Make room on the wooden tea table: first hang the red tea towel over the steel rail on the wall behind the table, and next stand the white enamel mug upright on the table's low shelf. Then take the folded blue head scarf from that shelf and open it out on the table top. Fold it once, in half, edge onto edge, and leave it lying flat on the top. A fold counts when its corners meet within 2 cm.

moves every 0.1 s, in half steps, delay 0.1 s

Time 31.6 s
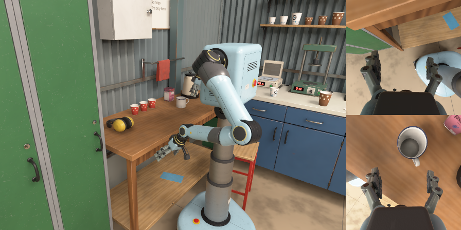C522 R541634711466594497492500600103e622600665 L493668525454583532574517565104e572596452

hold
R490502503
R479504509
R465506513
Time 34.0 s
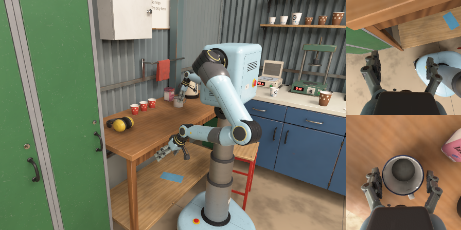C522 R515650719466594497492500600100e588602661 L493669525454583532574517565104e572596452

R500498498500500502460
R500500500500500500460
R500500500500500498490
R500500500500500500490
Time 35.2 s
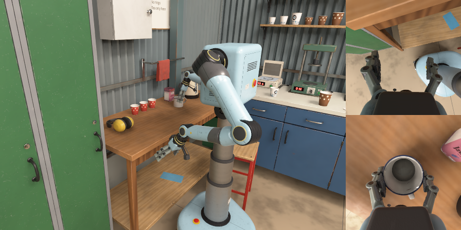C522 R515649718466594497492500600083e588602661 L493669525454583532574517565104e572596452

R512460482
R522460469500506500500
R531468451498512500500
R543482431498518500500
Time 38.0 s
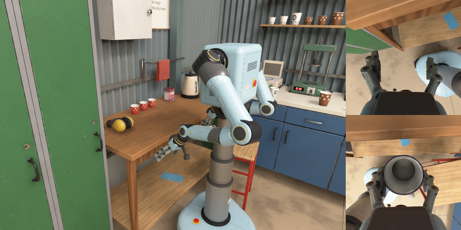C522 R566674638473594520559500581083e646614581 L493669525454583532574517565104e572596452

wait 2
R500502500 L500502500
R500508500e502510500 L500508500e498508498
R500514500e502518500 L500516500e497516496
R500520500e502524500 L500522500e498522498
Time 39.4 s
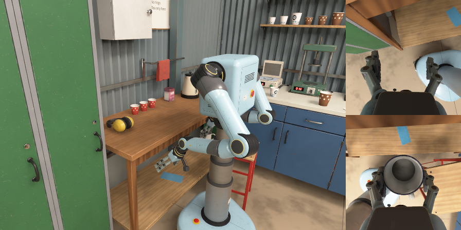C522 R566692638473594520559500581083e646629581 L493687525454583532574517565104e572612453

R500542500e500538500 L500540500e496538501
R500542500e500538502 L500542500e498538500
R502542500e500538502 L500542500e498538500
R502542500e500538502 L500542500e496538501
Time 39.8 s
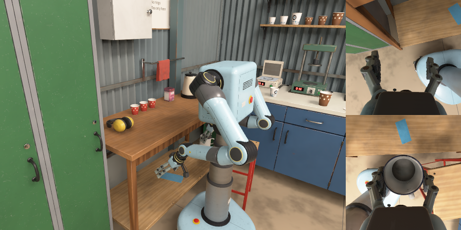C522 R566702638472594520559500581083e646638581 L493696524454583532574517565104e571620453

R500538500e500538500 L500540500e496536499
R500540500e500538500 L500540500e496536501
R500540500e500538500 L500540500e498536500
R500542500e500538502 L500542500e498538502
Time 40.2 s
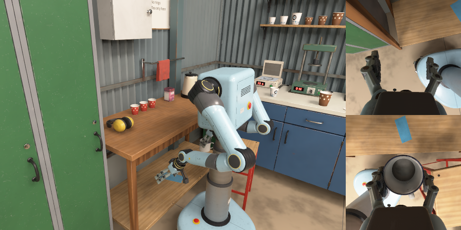C522 R566711638473594520559500581083e646646581 L493705524454583532574517565104e571628453

R500540500e500538502 L500540500e496536501
R502542500e500538500 L502542500e496536501
R502544500e500538500 L502546500e496538503
R500542498e498538500 L500544500e496538501
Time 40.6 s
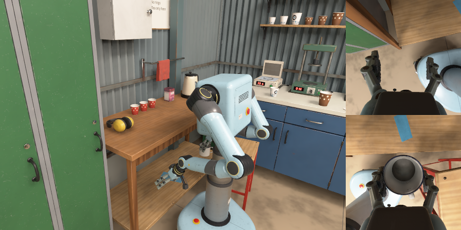C522 R566720638473594520559500581083e646655581 L494714524454583532574517565104e570636453

R500542500e498538500 L500542500500500498500e494536501
R500540500e498536502 L500542500e496534501
R502538500e498534502 L500540500e498534502
R502538498e500534502 L502538500e498532502
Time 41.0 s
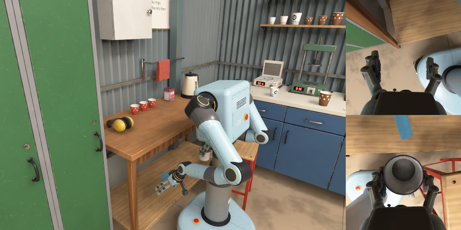C522 R566730638473594520559500581083e646663581 L494724524454583531574517565104e569644453

R500542500e498536502 L502542500e498532502
R500540500e498536502 L500542500e496532503
R500540500e498536502 L500542500e496532503
R500538500e498536502 L500538500e496530501
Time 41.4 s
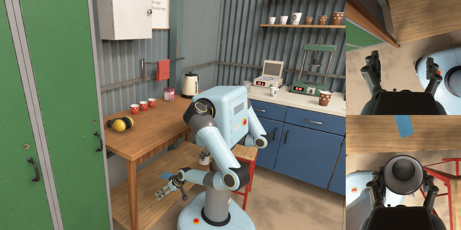C522 R566739638473594520559500581083e646671581 L494733524454583531575517565104e569651454

R500538500e498536502 L500540500e496532501
R500542500e498536502 L500544500e496534503
R500544500e498536502 L500544500e496532503
R502540500e498534502 L500540500e496530503
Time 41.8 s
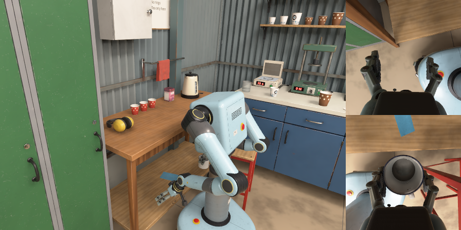C522 R566748638473594520559500581083e646679581 L494742524454583531575516565104e568659454

R500540500e498534502 L500540500e496530503
R500542500e498534502 L500542500e496532503
R500542498e496534503 L500544500e495532505
R500538500e498534502 L500540500e494530503
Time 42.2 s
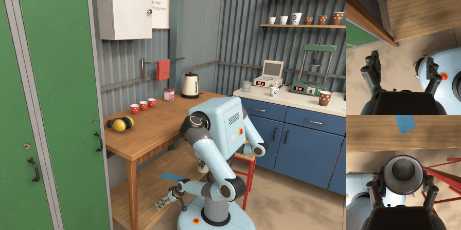C522 R566758638473594520559500581083e646686582 L494752524454583531575517565104e567666455

R500540500e496534503 L500542500e494532503
R500542500e496534503 L500542500e495532505
R498540500e496532503 L500540500e494530503
R498534500e498530502 L498534500e494526501
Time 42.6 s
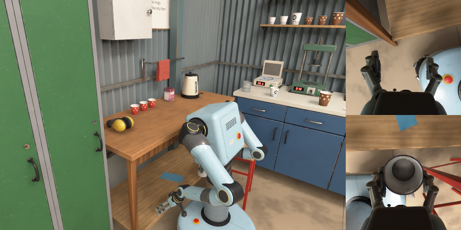C522 R566767638473594520559500581083e645693582 L494761524454583531574517565104e566673456

R500526500e500528502 L498528502500500502500e492522499
R500520500e502522502 L500520502e494516499
R500514500 L500514500
R500508500 L498508500
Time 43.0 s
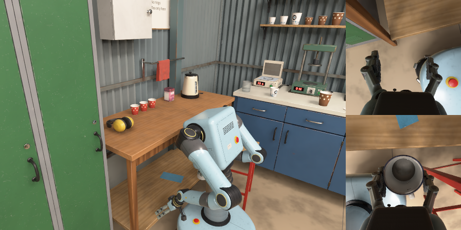C522 R566773638472594520559500581083e645699582 L493767525454583531574517565104e564678456

R500504500
R500502500
hold
hold
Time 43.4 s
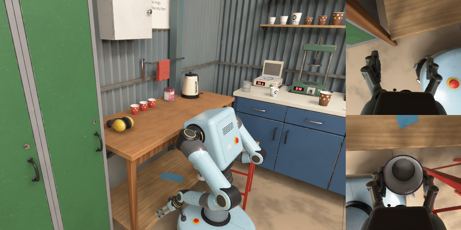C522 R565774638473594520559500581083e645700582 L493768525454583531574517565104e564679456

R489504510500504500500
R475508522500508500500
R455514541500512500500
R439520555500516500500
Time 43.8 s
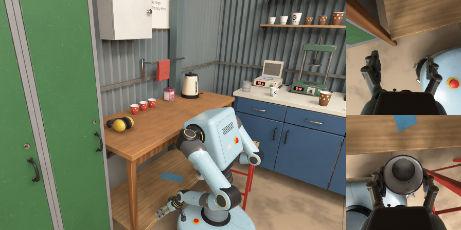C522 R562776641473594521562500578083e642703583 L493768525454583531574517565104e564679456

R428524563500518500500
R426524565500520502500
R424522565500520502500
R427522567500520500500
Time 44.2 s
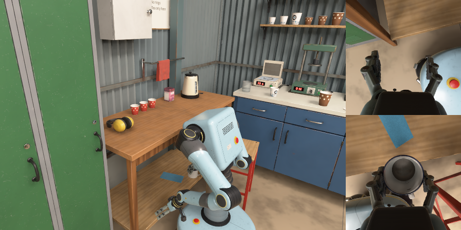C522 R546781655476594525573500569083e626717593 L493768525454583531574517565104e564679456

R429520571500524500500
R432520574500528500500
R434518576500530500500
R436516578500532502500
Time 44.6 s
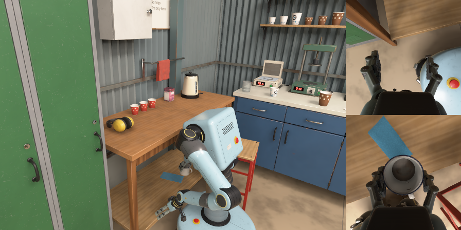C522 R530786671482594529585500553083e607726606 L493768525454583531574517565104e564679456

R439514579500534502500
R439516581500534500500
R443516581500534500500
R451516580500532502500
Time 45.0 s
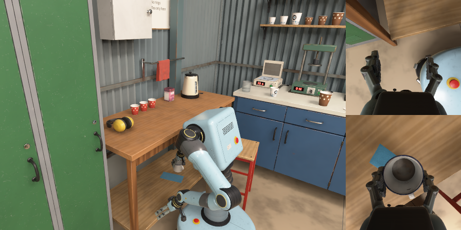C522 R516790689490594532595500530083e588728621 L493768525454583531574517565104e564679456

R467516579500526502500
R487516581500522502500
R503518580500518500500
R511522577502514500500
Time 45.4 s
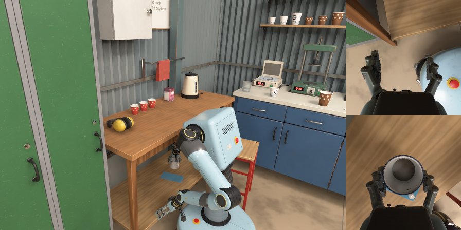C522 R510794706496594533599500511083e575724637 L493768525454583531574517565104e564679456

R514526569502512502500
R512532557500508502500
R507536537500504500500
R505536520
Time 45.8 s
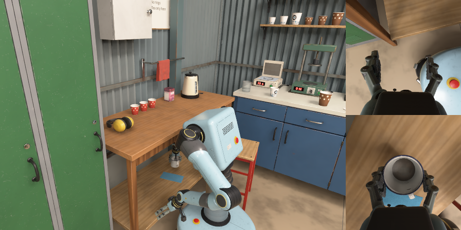C522 R512801720499594534600500503083e568718650 L493768525454583531574517565104e564679456

R503532508
R502524502
R502516498
R502510498
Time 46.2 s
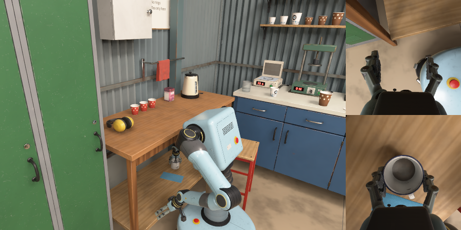C522 R512807722499594534600500503083e563715654 L493768525454583531574517565104e564679456

hold
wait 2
R502502500
R502500500
R502498500500500502518
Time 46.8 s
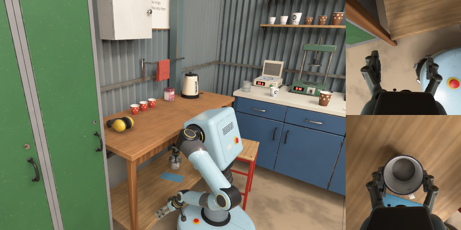C522 R512807722499594534600500503083e562714654 L493769525454583531574517565104e564679456

R501494496
R501484494
R500470488
R500456484
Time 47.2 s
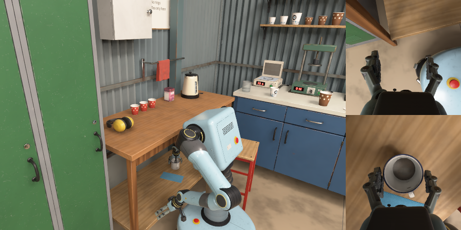C522 R512806721499594534600500503102e565716653 L493768525454583531574517565104e564679456

R498452472498502500500
R494454458494506499500
R485466439488514500500
R479480422482520501490
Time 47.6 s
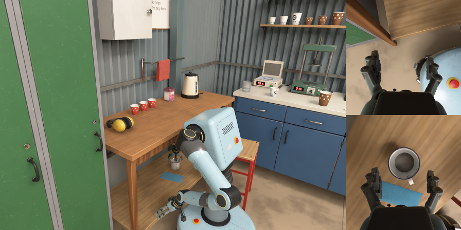C522 R512796715499595532600501501103e571720647 L493768525454583531574517565104e564679456

R477490408478522501500
R480494402476524501481
R490496398476524503500
R499498397477524505488
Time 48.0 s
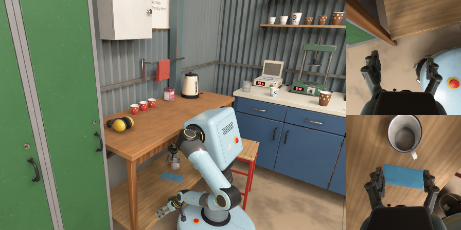C522 R507792696502598518599501485085e569722638 L493769525454583531574517565104e564679456

R505500406479522505500
R507500424480518503490
R507500451486512502500
R505502475492506501500
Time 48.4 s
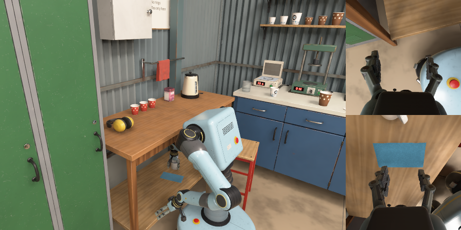C522 R508792677500600503595501469069e572725629 L493769525454583531574517565104e564679456

hold
R500500498
hold
hold
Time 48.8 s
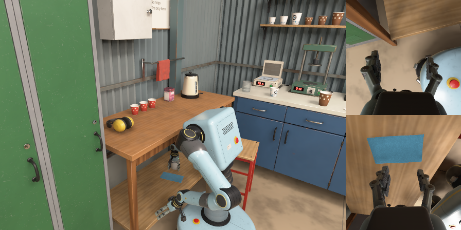C522 R508792674500600500594500466068e573726628 L493768525454583531574517565104e564679456

R505512503
R509526507
R514546512
R518562516
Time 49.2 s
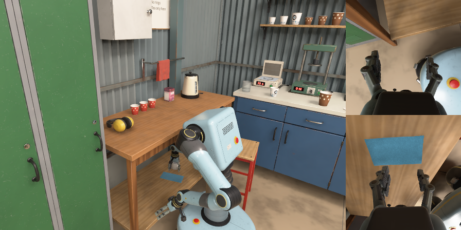C522 R510796675500600500594500466068e573726628 L493768525454583531574517565104e564679456

R520572515
R518570514
R514558510
R505546505502498502500
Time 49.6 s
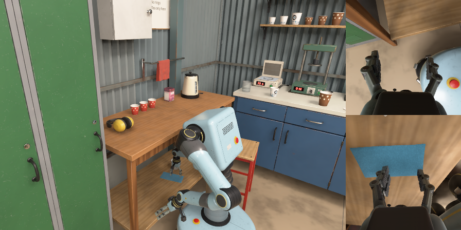C522 R514812678500600499594500467068e573725633 L493768525454583531574517565104e564679456

R500534500
R500524498500500500500
R500514500
R500508500
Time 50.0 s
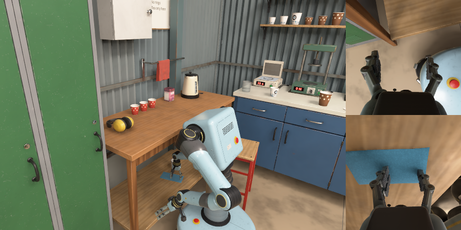C522 R514819678500600500594500467068e570723636 L493768525454583531574517565104e564679456

hold
R500506500
R500506500500500502497
R500506500500500502508
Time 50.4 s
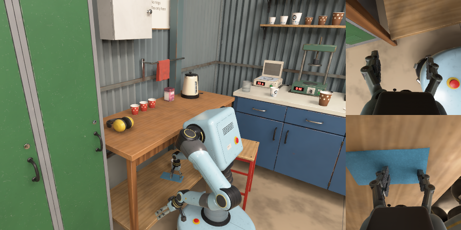C522 R514819678501600500594499467069e569723636 L493769525454583531574517565104e564679456

hold
R502506500500500502490
R502506500500500502490
R502506498502500502505
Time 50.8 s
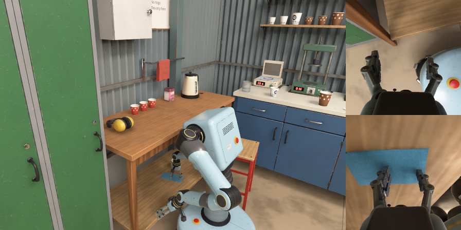C522 R514819678500600499594499467060e569723636 L493769525454583531574517565104e564679456

R500506498502500502508
R502506498
hold
hold
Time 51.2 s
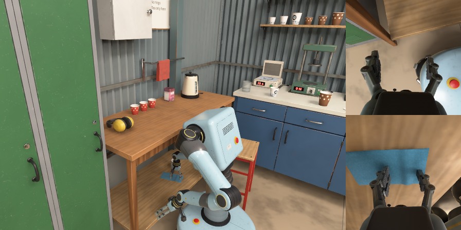C522 R514819678500600500594500467067e569723636 L493768525454583531574517565104e564679456

hold
R502504500
R500504500500500500495
R500502500
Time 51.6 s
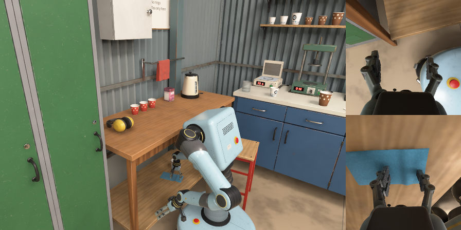C522 R514819678500600500594500467067e569723636 L493769525454583531574517565104e564679456

R498502500500500502490
R498502500
R496504501500500500490
R494504501500500500490
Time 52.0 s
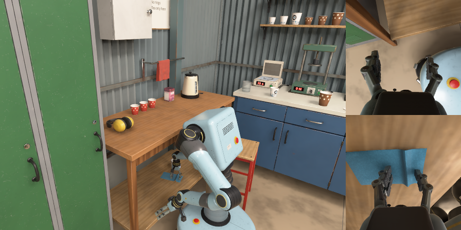C522 R513818679500600500594500467056e569723636 L493768525454583531574517565104e564679456

R496504501500500502490
R498504500500500502490
R498504500500500502490
R496504501500500500490
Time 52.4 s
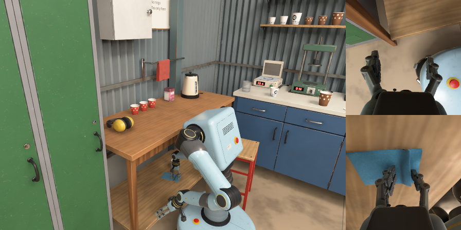C522 R512818679500600500594500467037e568722637 L493768525454583531574517565104e564679456

R496504501500500500490
R496504501500500502490
R496504501500500502490
R496504501500500500490
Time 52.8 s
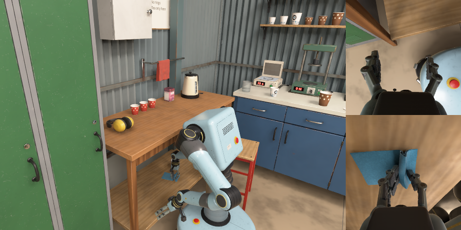C522 R511818679500600500594500467019e567722637 L493768525454583531574517565104e564679456

R498502500500500500491
R500494500500500500493
R500482502500500502495
R501462506502500502500
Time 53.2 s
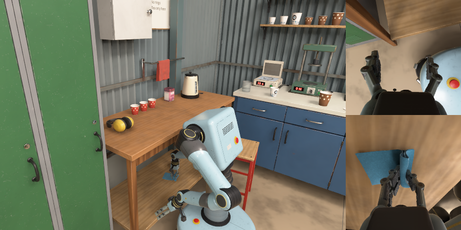C522 R510817679499600500594500467005e567722638 L493769525454583531574517565104e564679456

R501440510505500503500
R505430507503500506500
R510428501503500506500
R526430486505498505490
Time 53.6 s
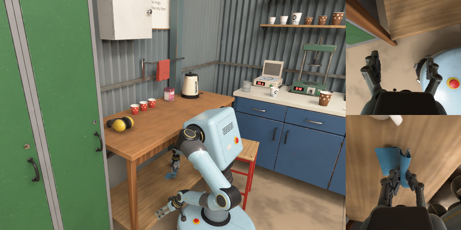C522 R511804681496600502594505467005e573725634 L493768525454583531574517565104e564679456

R544434469505498505500
R556440454505498507500
R563442445507498507500
R566442442507498507500
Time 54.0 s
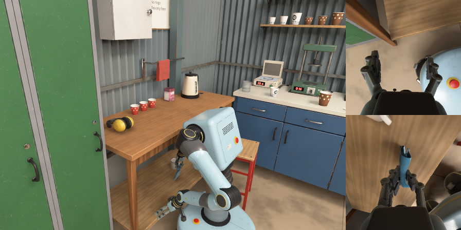C522 R520790674490599507594512469004e588728625 L493769525454583531574517565104e564679456

R568444442505498507500
R570452441505498509500
R572460439507496509500
R576474439507494507500
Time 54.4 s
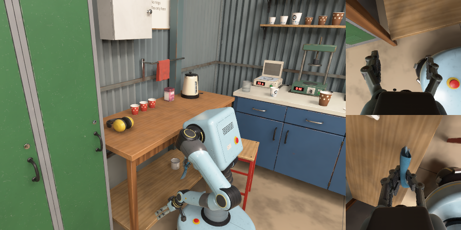C522 R535778661483598512594520471004e608726610 L493768525454583531574517565104e564679456

R580484436509492507500
R582490436509492507500
R580492436509492507500
R573494443507492507500
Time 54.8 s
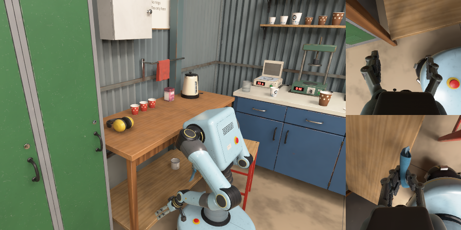C522 R553775648477596518594527478004e629716594 L493768525454583531574517565104e564679456

R562494451507494505500
R540496468505496503500
R520498485
R507498495
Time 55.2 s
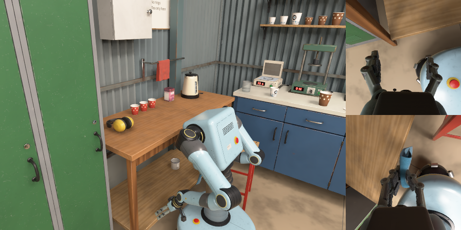C522 R564774639473594521594531483004e642702582 L493768525454583531574517565104e564679456

hold
R500500500
hold
hold
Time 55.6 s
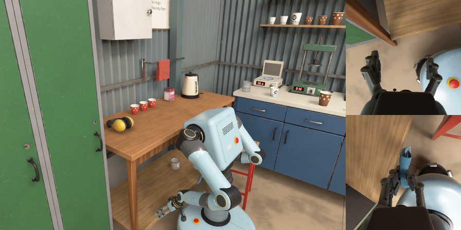C522 R564774638473594520594531483004e643701582 L493768525454583531574517565104e564679456

hold
hold
hold
hold
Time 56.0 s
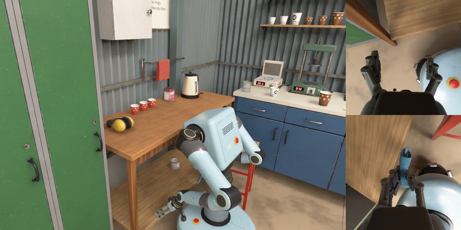C522 R564774638473594520594531483004e643701582 L493768525454583531574517565104e564679456

hold
hold
R500498500 L500498500
R498492500500500502500 L500492500
